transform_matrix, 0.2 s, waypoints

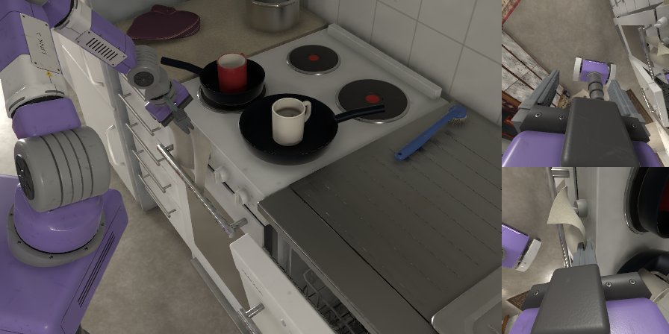R 471 -206 919, 30 -23 -93, 74 -55 38, 2. L 439 190 1169, 0 0 -100, 0 -100 0, 94. Camera -465 -574 1723, 71 16 -69, 20 -98 -2
right matrix: 0.598 0.745 0.296 0.471 0.801 -0.551 -0.232 -0.206 -0.010 0.376 -0.927 0.919; gripper: 0.002
left matrix: 1.000 0.001 0.000 0.439 0.001 -1.000 0.000 0.190 0.000 0.000 -1.000 1.169; gripper: 0.094

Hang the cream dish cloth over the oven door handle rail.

right matrix: 0.598 0.745 0.296 0.471 0.802 -0.551 -0.232 -0.206 -0.010 0.376 -0.927 0.914; gripper: 0.004
left matrix: 1.000 0.000 0.000 0.439 0.000 -1.000 0.000 0.190 0.000 0.000 -1.000 1.164
